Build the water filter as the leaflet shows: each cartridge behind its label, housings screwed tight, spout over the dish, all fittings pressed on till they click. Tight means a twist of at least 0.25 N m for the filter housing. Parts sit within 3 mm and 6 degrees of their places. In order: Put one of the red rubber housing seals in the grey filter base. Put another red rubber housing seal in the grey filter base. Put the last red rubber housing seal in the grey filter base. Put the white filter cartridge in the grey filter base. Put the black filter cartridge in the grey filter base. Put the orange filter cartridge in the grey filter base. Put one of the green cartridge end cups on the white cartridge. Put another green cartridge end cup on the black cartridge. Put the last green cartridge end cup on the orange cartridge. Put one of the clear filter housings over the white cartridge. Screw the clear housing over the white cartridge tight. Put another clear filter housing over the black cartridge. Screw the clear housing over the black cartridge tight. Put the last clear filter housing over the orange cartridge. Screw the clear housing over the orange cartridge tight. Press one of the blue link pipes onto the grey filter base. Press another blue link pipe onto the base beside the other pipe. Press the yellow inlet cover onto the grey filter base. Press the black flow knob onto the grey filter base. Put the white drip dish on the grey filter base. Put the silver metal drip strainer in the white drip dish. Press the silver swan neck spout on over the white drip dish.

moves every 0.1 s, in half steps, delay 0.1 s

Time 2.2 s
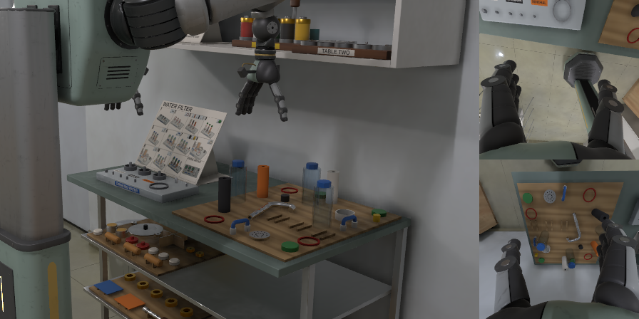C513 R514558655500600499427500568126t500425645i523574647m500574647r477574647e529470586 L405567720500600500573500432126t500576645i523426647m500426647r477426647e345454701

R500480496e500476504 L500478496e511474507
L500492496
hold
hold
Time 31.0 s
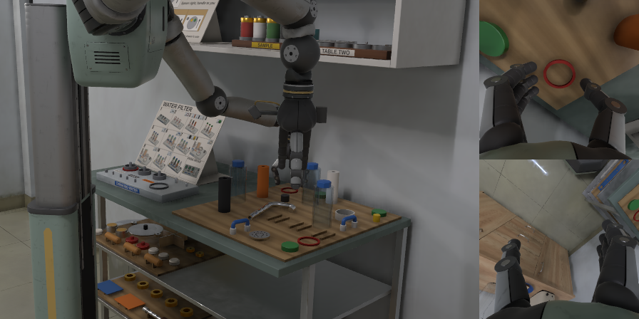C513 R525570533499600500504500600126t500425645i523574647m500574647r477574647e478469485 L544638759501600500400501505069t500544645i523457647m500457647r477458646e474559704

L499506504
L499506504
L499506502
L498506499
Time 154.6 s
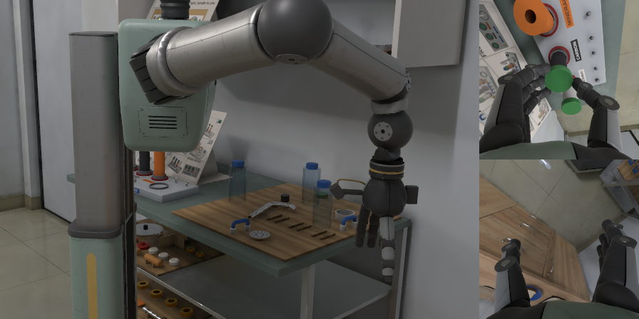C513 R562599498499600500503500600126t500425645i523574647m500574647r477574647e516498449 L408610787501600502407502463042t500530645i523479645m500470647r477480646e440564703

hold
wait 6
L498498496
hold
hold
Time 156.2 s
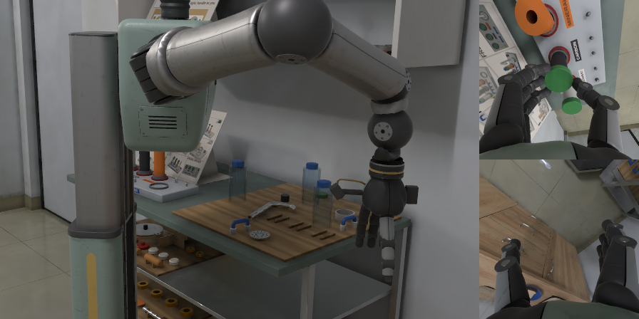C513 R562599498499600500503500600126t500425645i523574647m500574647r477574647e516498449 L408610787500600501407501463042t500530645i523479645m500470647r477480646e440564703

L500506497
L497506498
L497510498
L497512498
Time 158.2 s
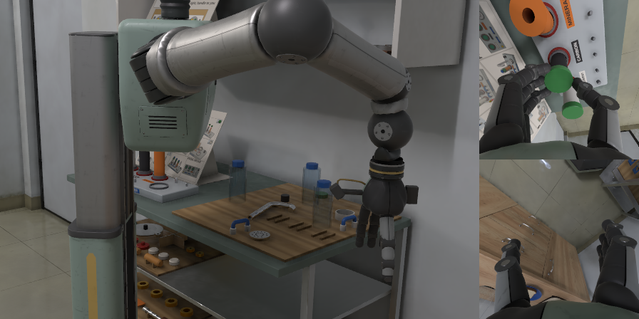C513 R562599498499600500503500600126t500425645i523574647m500574647r477574647e516498449 L408613787500600501407501463042t500530645i523478645m500470647r477480646e440565703

L497504498
L497504498
hold
hold
L498500496
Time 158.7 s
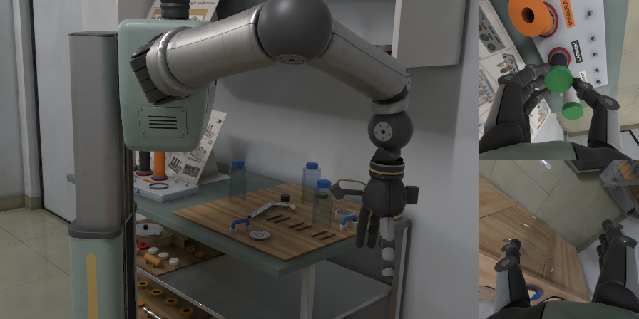C513 R562599498499600500503500600126t500425645i523574647m500574647r477574647e516498449 L408613787500600501407501463041t500530645i523478645m500470647r477480646e440565703

L497498498
L496500499
L497498500
L502498501
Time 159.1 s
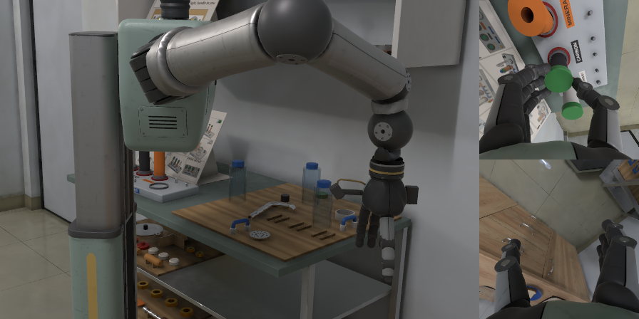C513 R562599498499600500503500600126t500425645i523574647m500574647r477574647e516498449 L408613787500600501407501463041t500530645i523478645m500470647r477480646e440565703

hold
L497500498
L497502498
hold
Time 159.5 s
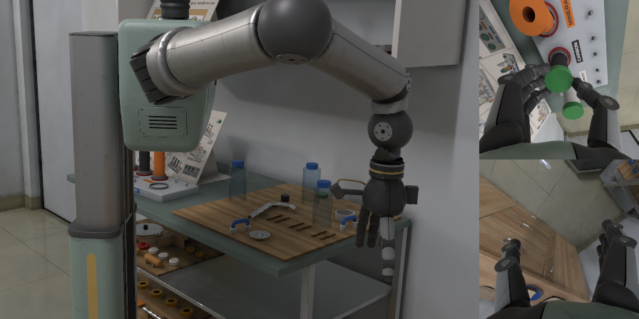C513 R562599498499600500503500600126t500425645i523574647m500574647r477574647e516498449 L408613787500600501407501463041t500530645i523478645m500470647r477480646e440564703

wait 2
L498500496
L499498494
hold
L498498496
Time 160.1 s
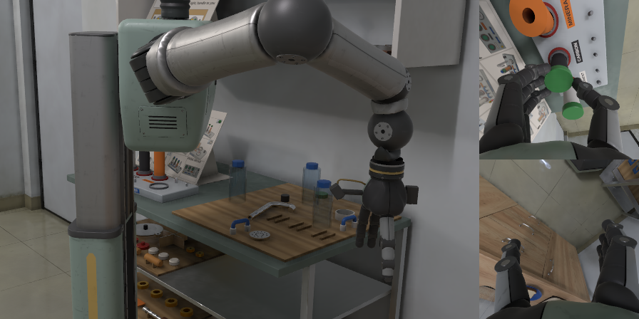C513 R562599498499600500503500600126t500425645i523574647m500574647r477574647e516498449 L408613787500600501407501463041t500530645i523478645m500470647r477480646e440565703

L495498496
hold
L497500498
L498502499
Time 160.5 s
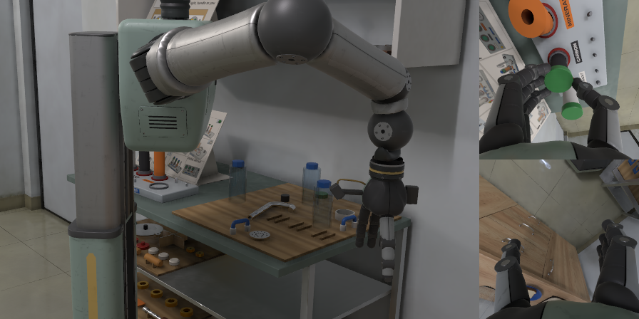C513 R562599498499600500503500600126t500425645i523574647m500574647r477574647e516498449 L408613787500600501407501463041t500530645i523478645m500470647r477480646e440565703

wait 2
L497502498
L497500498
L494498498
hold
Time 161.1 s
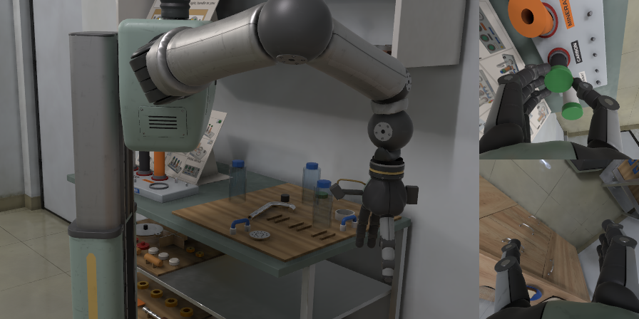C513 R562599498499600500503500600126t500425645i523574647m500574647r477574647e516498449 L408613787500600501407501463041t500530645i523478645m500470647r477480646e440565703

L496496502
L498498503
L499500502
L498502499
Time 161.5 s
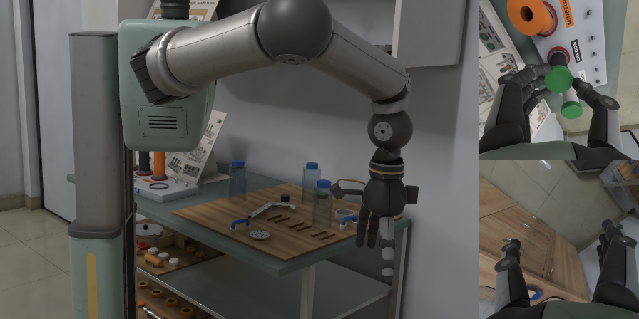C513 R562599498499600500503500600126t500425645i523574647m500574647r477574647e516498449 L408613787500600501407501463041t500530645i523478645m500470647r477480646e440564703

hold
hold
L498502496
hold
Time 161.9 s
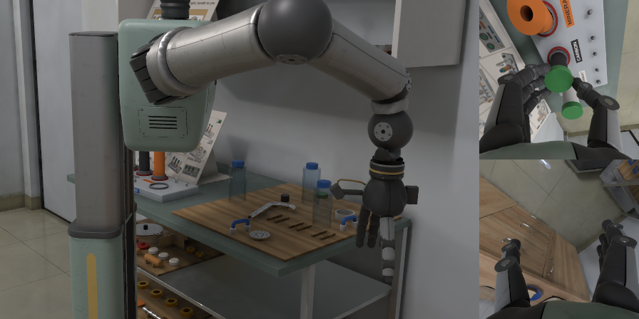C513 R562599498499600500503500600126t500425645i523574647m500574647r477574647e516498449 L408613787500600501407501463041t500530645i523478645m500470647r477480646e440564703

L498504499
L497502500
L498498499
L498500496
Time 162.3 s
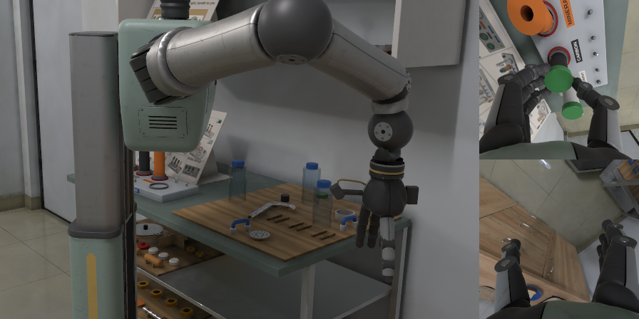C513 R562599498499600500503500600126t500425645i523574647m500574647r477574647e516498449 L408613787500600501407501463041t500530645i523478645m500470647r477480646e440564703

L498502496
L498502499
L498504499
hold
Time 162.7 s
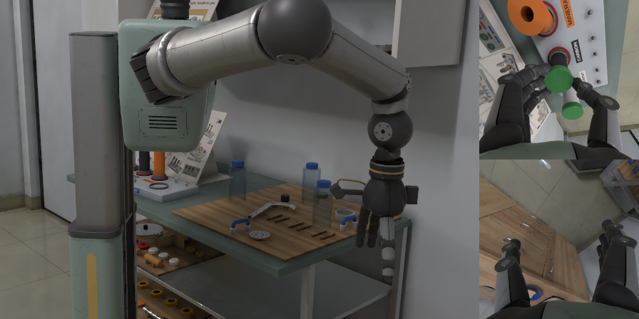C513 R562599498499600500503500600126t500425645i523574647m500574647r477574647e516498449 L408613787500600501407501463041t500530645i523478645m500470647r477480646e440564703

L498502499
L500500500
hold
L498502499
L498504499
hold
L498504499
L501502498
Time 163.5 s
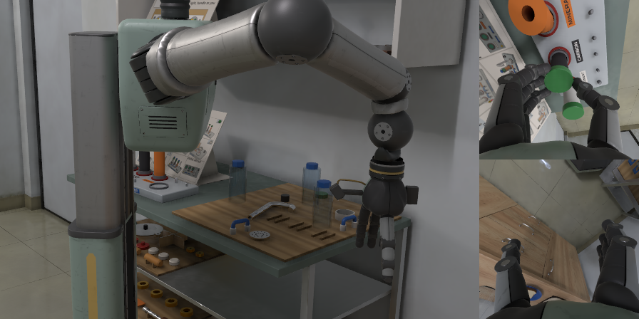C513 R562599498499600500503500600126t500425645i523574647m500574647r477574647e516498449 L408613787500600501407501463041t500530645i523478645m500470647r477480646e440564703

L498500499
L498502499
hold
L497504498
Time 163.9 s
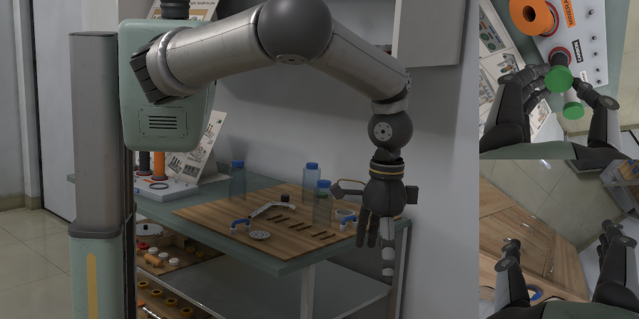C513 R562599498499600500503500600126t500425645i523574647m500574647r477574647e516498449 L408613787500600501407501463041t500530645i523478645m500470647r477480646e440564703

hold
L500504497
L500500497
hold
L497502498
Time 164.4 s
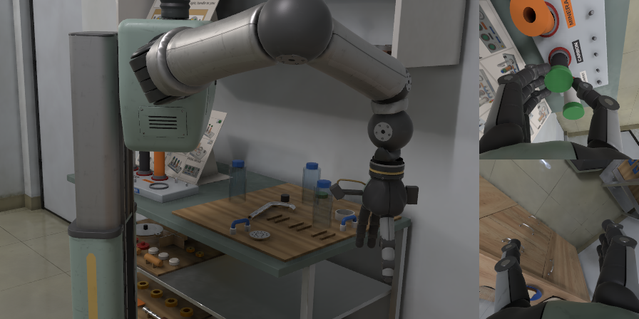C513 R562599498499600500503500600126t500425645i523574647m500574647r477574647e516498449 L409613787500600501407501463041t500529645i523478645m500470647r477480646e440565703

L497504498
hold
hold
L498504496
L499502494
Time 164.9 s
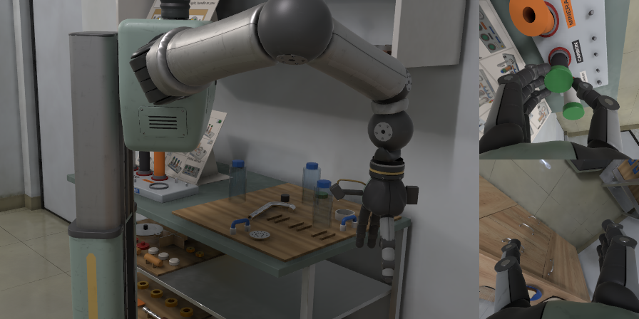C513 R562599498499600500503500600126t500425645i523574647m500574647r477574647e516498449 L408613787500600501407501463041t500529645i523478645m500470647r477480646e440565703

L498502496
hold
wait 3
L498500496
L498500493
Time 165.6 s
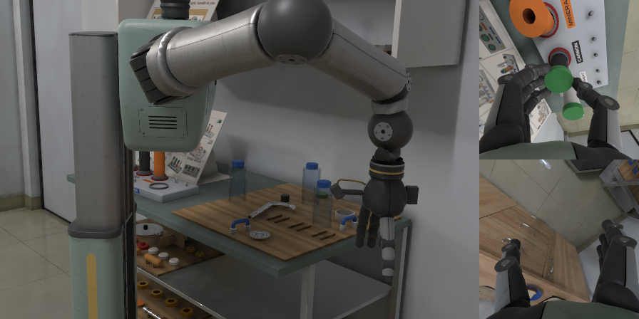C513 R562599498499600500503500600126t500425645i523574647m500574647r477574647e516498449 L409613787500600501407501463041t500529645i523478645m500470647r477480646e440565703

hold
L494498495
hold
L497498498
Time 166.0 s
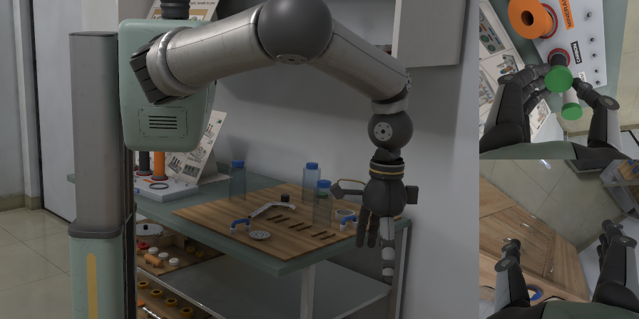C513 R562599498499600500503500600126t500425645i523574647m500574647r477574647e516498449 L408613786500600501407501463041t500529645i523478645m500470647r477480646e440566702

L497496500
hold
L497500498
L497502498
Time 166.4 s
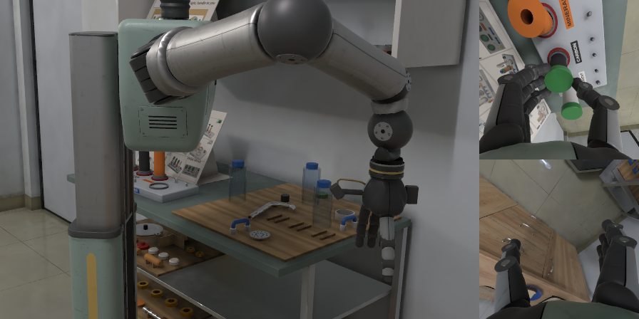C513 R562599498499600500503500600126t500425645i523574647m500574647r477574647e516498449 L408613787500600501407501463041t500529645i523478645m500470647r477480646e440565703

L497502498
L497504498
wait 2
L497500498
L494498501
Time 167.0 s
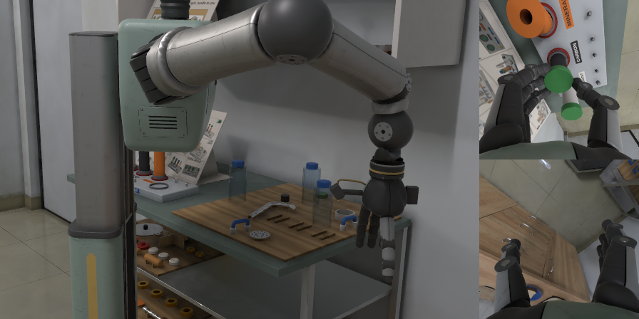C513 R562599498499600500503500600126t500425645i523574647m500574647r477574647e516498449 L408613786500600501407501463041t500529645i523478645m500470647r477480646e440565703

L494500501
L496498499
L497496500
L497500500
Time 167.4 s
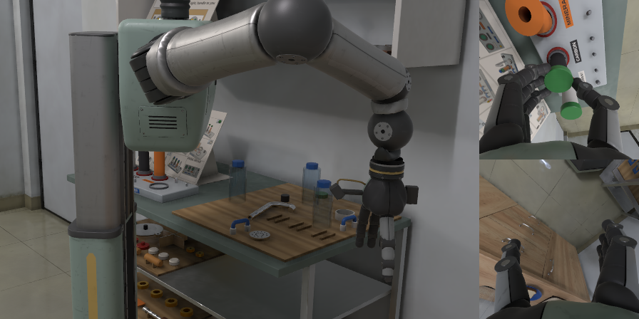C513 R562599498499600500503500600126t500425645i523574647m500574647r477574647e516498449 L407613787501600501407501463041t500529645i523478645m500470647r477480646e440565703

L498502499
L500502497
hold
L497502498
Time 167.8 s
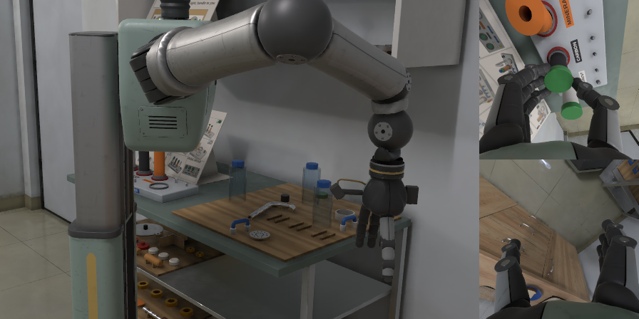C513 R562599498499600500503500600126t500425645i523574647m500574647r477574647e516498449 L408613787500600501407501463041t500529645i523478645m500470647r477480646e440564703

hold
L498504499
L498506499
hold
hold
L497504498
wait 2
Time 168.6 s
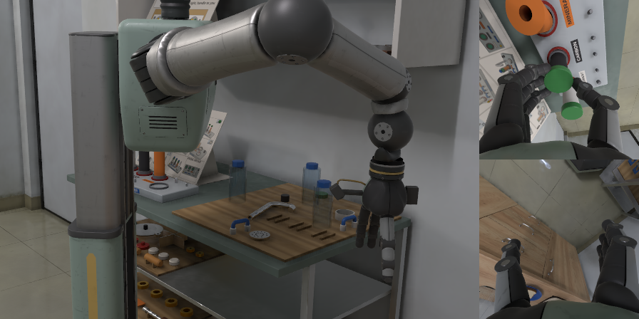C513 R562599498499600500503500600126t500425645i523574647m500574647r477574647e516498449 L408613787500600501407501463041t500529645i523478645m500470647r477480646e440564703

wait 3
L503502492
L503502490
L498500493
L494500498
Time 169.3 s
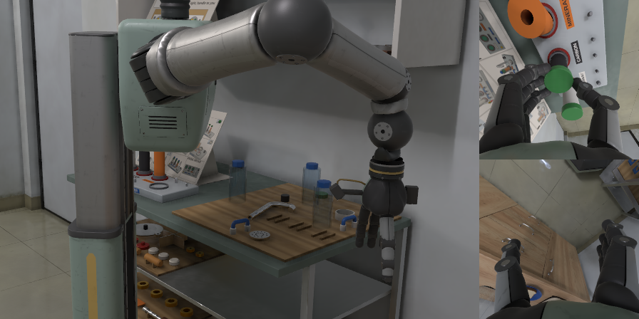C513 R562599498499600500503500600126t500425645i523574647m500574647r477574647e516498449 L408613786500600501407501463041t500529645i523478645m500470647r477480646e440566702

L496500499
L497498500
L497498500
L494496501
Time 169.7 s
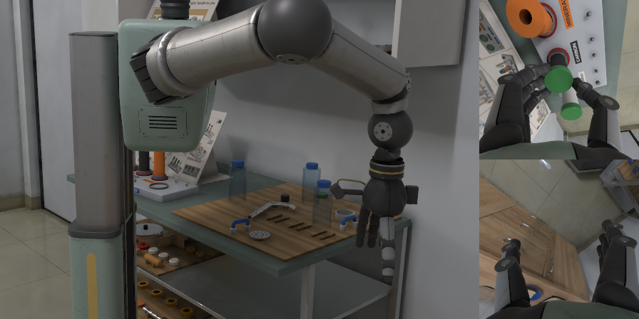C513 R562599498499600500503500600126t500425645i523574647m500574647r477574647e516498449 L408613786501600501407501463041t500529645i523478645m500470647r477480646e440565703

hold
hold
L498500499
L498502499
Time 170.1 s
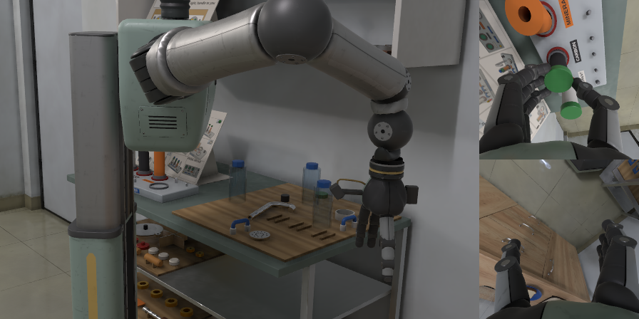C513 R562599498499600500503500600126t500425645i523574647m500574647r477574647e516498449 L407613787500600501407501463041t500529645i523478645m500470647r477480646e439564703

L498502499
L497504498
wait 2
L498502499
L497500500
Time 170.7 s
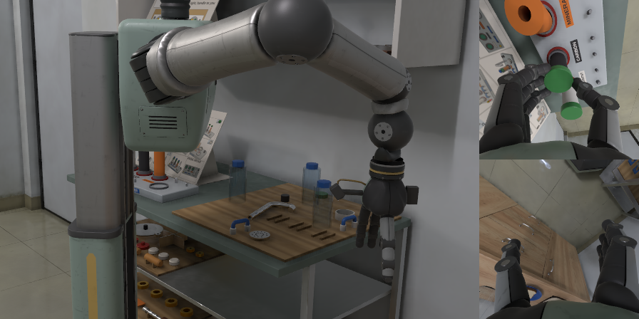C513 R562599498499600500503500600126t500425645i523574647m500574647r477574647e516498449 L407613787500600501407501463041t500529645i523478645m500470647r477480646e439564703

hold
L497498500
L499496502
L500498500
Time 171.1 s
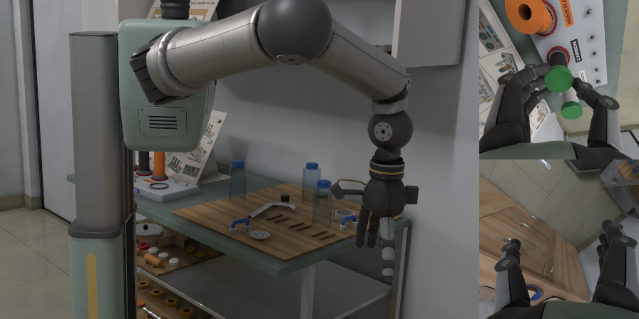C513 R562599498499600500503500600126t500425645i523574647m500574647r477574647e516498449 L407613787500600501407501463041t500529645i523478645m500470647r477480646e439564703

L502496501
hold
L500498500
hold
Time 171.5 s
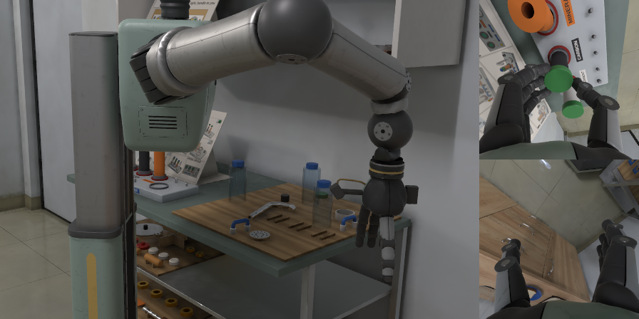C513 R562599498499600500503500600126t500425645i523574647m500574647r477574647e516498449 L408613788500600501407501463041t500529645i523478645m500470647r477480646e439563704

L498502499
L498504499
hold
L498504496
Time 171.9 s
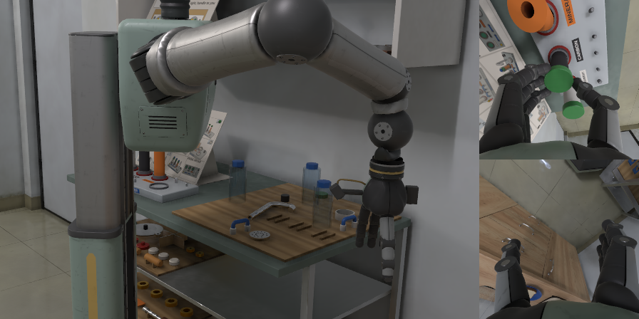C513 R562599498499600500503500600126t500425645i523574647m500574647r477574647e516498449 L408613788500600501407501463041t500529645i523478645m500470647r477480646e439563704

L498502496
L501500498
L500500500
L498502499
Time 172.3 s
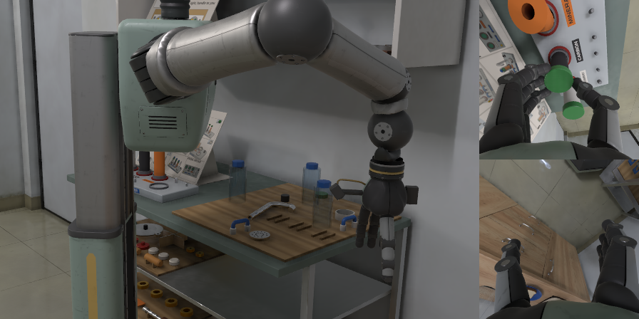C513 R562599498499600500503500600126t500425645i523574647m500574647r477574647e516498449 L408613788500600501407501463041t500529645i523478645m500470647r477480646e440564704

L498504499
L498504499
hold
hold
L501502498
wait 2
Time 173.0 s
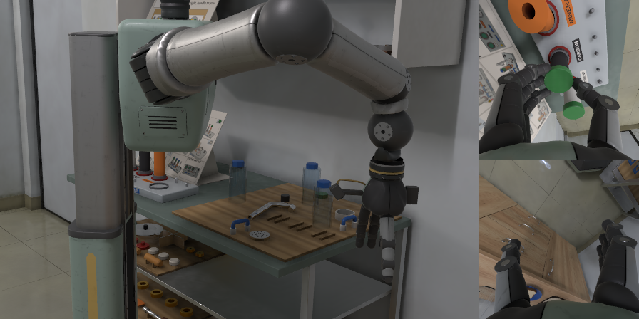C513 R562599498499600500503500600126t500425645i523574647m500574647r477574647e516498449 L408613788500600501407501463041t500529645i523478645m500470647r477480646e440564704

hold
L497504498
hold
L500500497
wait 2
L498502499
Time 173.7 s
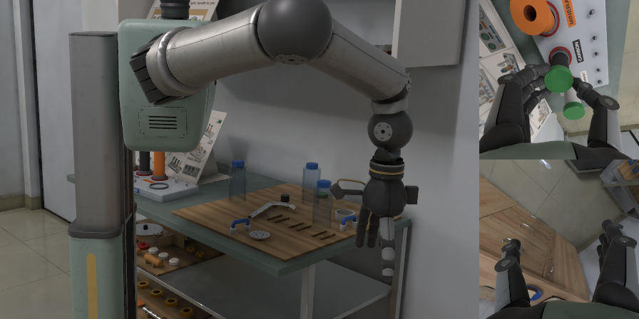C513 R562599498499600500503500600126t500425645i523574647m500574647r477574647e516498449 L409613788500600501407501463041t500529645i523478645m500470647r477480646e440564703

hold
L498504499
hold
L501500496
L500500497
L498502499
hold
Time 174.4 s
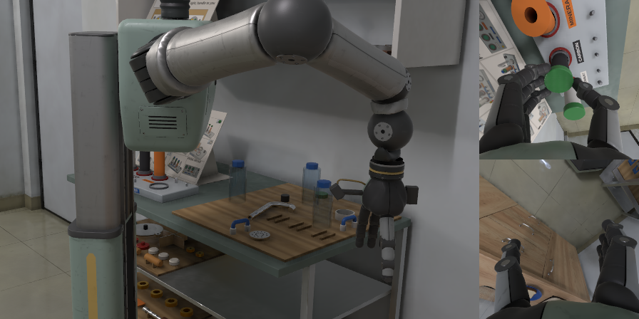C513 R562599498499600500503500600126t500425645i523574647m500574647r477574647e516498449 L409613787500600501407501463041t500529645i523478645m500470647r477480646e440565703

L497504498
L497506498
hold
hold
L498500499
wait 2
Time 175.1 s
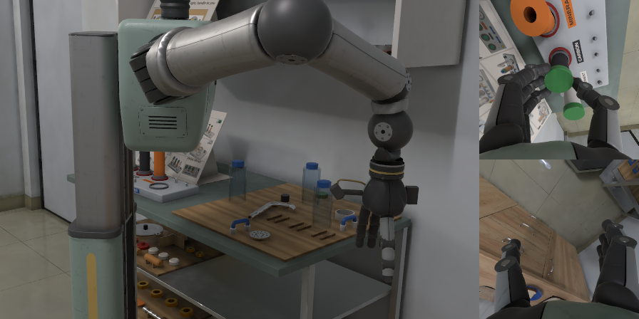C513 R562599498499600500503500600126t500425645i523574647m500574647r477574647e516498449 L409613787500600501407501463041t500529645i523478645m500470646r477480646e440564703

hold
L498498499
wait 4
Lt500493499i500502500m500508498
Lt500499500i500501500m500501500
Lt500501500i500499500m500499500r500499500
hold
Lt500501500i500499500m500499500r500498500
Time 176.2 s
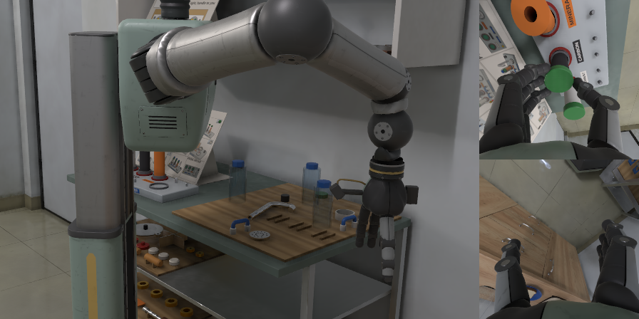C513 R562599498499600500503500600126t500425645i523574647m500574647r477574647e516498449 L409613787500600501407501463044t500531645i523478645m500469647r477480646e440564703

Li500499500m500499500r500498500
Lt500504500i500495500m500496500r500495500
Lt500509500i500487501m500492500r500488501
Lt500509500i500487501r500486501
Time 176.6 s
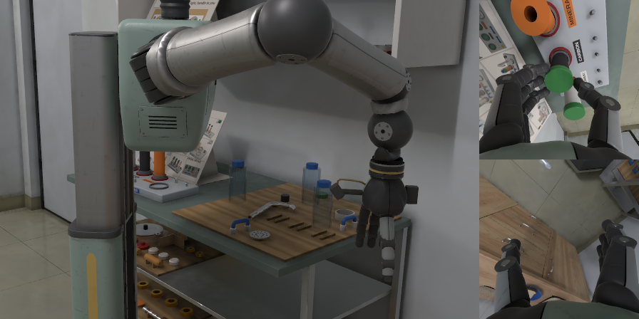C513 R562599498499600500503500600126t500425645i523574647m500574647r477574647e516498449 L409613788500600501407501463048t500533645i523474646m500467647r477476646e440564703

Lt500506500i500491501m500496500
Lt500501500m500499500
Lm500502500r500497500
Li500499500
hold
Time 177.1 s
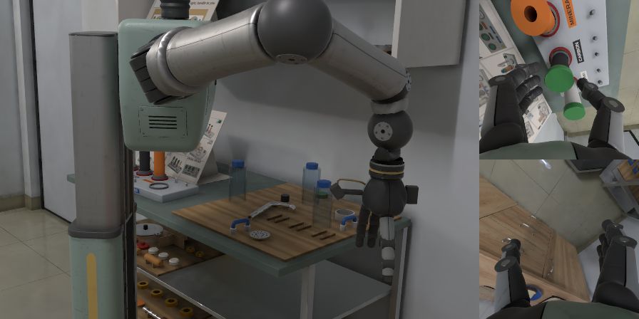C513 R562599498499600500503500600126t500425645i523574647m500574647r477574647e516498449 L409613788500600501407501463059t500539645i523464647m500462647r477464647e440564703

hold
L500484497t500501500i500499500m500499500r500498500
L504468501500502500500
L521460505499508502500i500499500r500499500
L540462507498514503500
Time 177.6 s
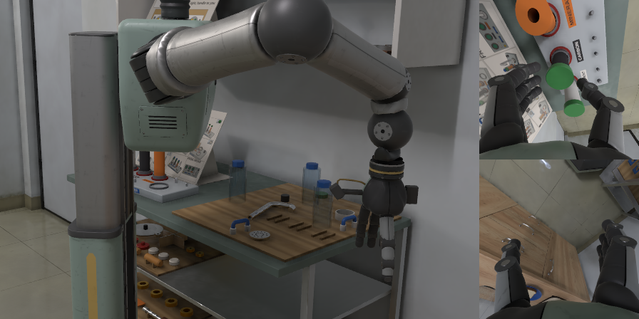C513 R562599498499600500503500600126t500425645i523574647m500574647r477574647e516498449 L409610788500600501407501463059t500539645i523463647m500463647r477462647e441564704

L569476504501522508500
L594490497509530514500
L609502480517534517500
L616510464523536517500
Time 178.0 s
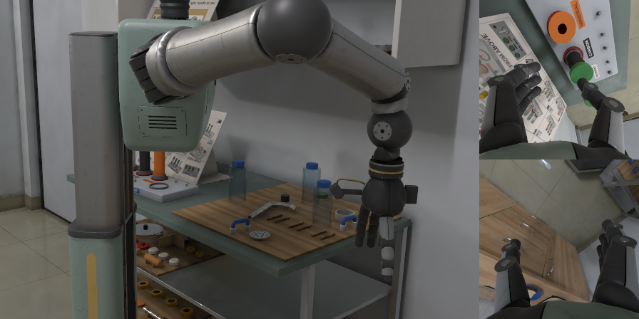C513 R562599498499600500503500600126t500425645i523574647m500574647r477574647e516498449 L424605789494600504402495479059t500539645i523463647m500462647r477462647e448570702

L620514452525538513500
L622514446525540511500
L621516447520540507500
L620516452515542503500
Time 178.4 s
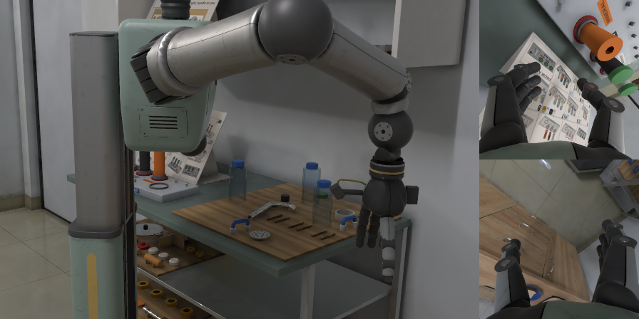C513 R562599498499600500503500600126t500425645i523574647m500574647r477574647e516498449 L450607780486596525401484505059t500539645i523463647m500462647r477462647e462589686

L622518458509542502500
L623518464504542498500
L621518470495542496500
L625518475490540497500
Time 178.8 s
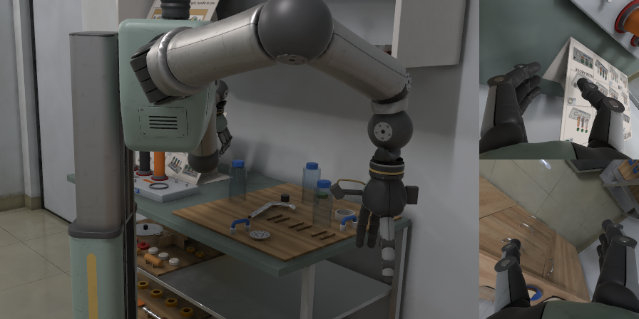C513 R562599498499600500503500600126t500425645i523574647m500574647r477574647e516498449 L477611771494593536408481533059t500539645i523463647m500462647r477462647e473597673

L625516478487538498500
L623516478486538499500
L624516479483536500500
L626516481482536501500
